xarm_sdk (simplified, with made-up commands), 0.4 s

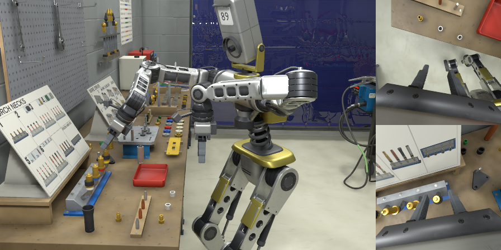R 585 -134 143, 48 -30 -82, -53 -85 0, 47. L 375 223 182, 0 0 -100, -46 -89 0, 47. Base. Camera 940 1171 618, -46 -84 -29, -88 47 1
right.set_servo_cartesian([584.7, -134.3, 142.9, -179.7, -34.7, -32.5])
right.set_gripper_position(366)
left.set_servo_cartesian([375.0, 223.4, 182.4, 179.9, 0.0, -27.6])
left.set_gripper_position(365)
base.move(0.0, 0.0, 0.0)

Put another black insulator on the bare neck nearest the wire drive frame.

right.set_servo_cartesian([572.8, -222.3, 152.3, -180.0, -32.1, -31.4])
left.set_servo_cartesian([374.8, 223.3, 182.7, 179.9, 0.0, -27.6])
base.move(-0.1, 0.0, 0.0)
